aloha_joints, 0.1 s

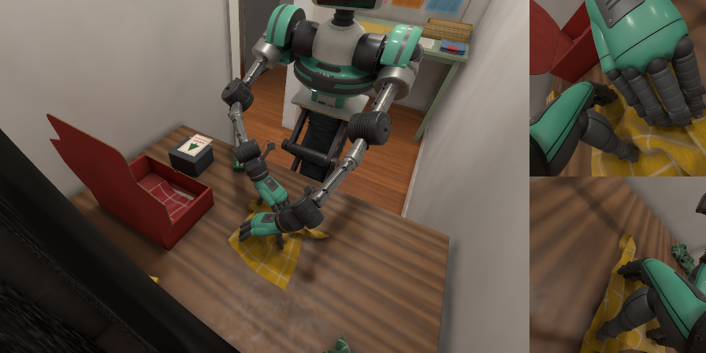R joints 58 14 -57 70 71 -65 -48, 539 46 21, 7 -1 -100, 7 100 0, 96, tips 15 -10 124, 21 104 125, 4 104 126, -12 105 122, -28 103 103. L joints 70 2 -30 23 65 -73 -83, 643 70 17, 5 0 -100, -11 99 -1, 94, tips 15 8 124, 21 -101 125, 4 -101 126, -13 -103 122, -28 -101 104. Torso joints 261. Base. Camera 1019 267 694, -63 -34 -70, -51 86 4
[1.218, 0.036, -0.531, 0.407, 1.132, -1.274, -1.441, 0.98, 0.015, 0.008, 0.124, 0.021, -0.101, 0.125, 0.004, -0.101, 0.126, -0.013, -0.103, 0.122, -0.028, -0.101, 0.104, 1.007, 0.241, -0.996, 1.221, 1.244, -1.139, -0.843, 1.00, 0.015, -0.010, 0.124, 0.021, 0.104, 0.125, 0.004, 0.104, 0.126, -0.012, 0.105, 0.122, -0.028, 0.103, 0.103, 0.261, 0.000, 0.000, 0.000]

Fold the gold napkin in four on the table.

[1.237, 0.018, -0.527, 0.346, 1.134, -1.255, -1.473, 0.98, 0.015, 0.008, 0.125, 0.021, -0.101, 0.125, 0.004, -0.101, 0.126, -0.013, -0.103, 0.122, -0.028, -0.102, 0.104, 0.999, 0.239, -0.997, 1.211, 1.241, -1.129, -0.853, 1.00, 0.015, -0.010, 0.124, 0.021, 0.103, 0.125, 0.004, 0.104, 0.126, -0.012, 0.105, 0.122, -0.028, 0.103, 0.103, 0.261, 0.000, 0.000, 0.000]
